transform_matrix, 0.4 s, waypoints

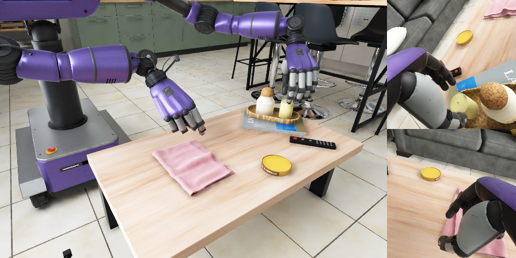R 664 423 82, 3 42 -91, 100 -10 -1, 30, tips 26 43 218, 37 122 220, 3 76 130, -18 70 116, -37 68 104. L 740 933 151, 0 0 -100, -82 57 0, 84, tips 27 -27 218, 37 -137 220, 7 -137 219, -22 -138 213, -48 -142 191. Camera 1441 -99 584, -73 49 -48, 55 83 0
right matrix: 0.095 0.995 0.029 0.664 0.903 -0.098 0.419 0.423 0.420 -0.013 -0.908 0.082; gripper: 0.030; thumb: 0.026 0.043 0.218; index: 0.037 0.122 0.220; middle: 0.003 0.076 0.130; ring: -0.018 0.070 0.116; little: -0.037 0.068 0.104
left matrix: -0.572 -0.821 0.002 0.740 -0.821 0.572 0.003 0.933 -0.003 0.000 -1.000 0.151; gripper: 0.084; thumb: 0.027 -0.027 0.218; index: 0.037 -0.137 0.220; middle: 0.007 -0.137 0.219; ring: -0.022 -0.138 0.213; little: -0.048 -0.142 0.191

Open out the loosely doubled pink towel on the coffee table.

right matrix: 0.095 0.995 0.030 0.664 0.903 -0.098 0.419 0.422 0.420 -0.013 -0.907 0.082; index: 0.036 0.121 0.220; middle: 0.002 0.076 0.130
left matrix: -0.572 -0.820 0.001 0.745 -0.820 0.572 -0.001 0.916 0.001 -0.002 -1.000 0.227
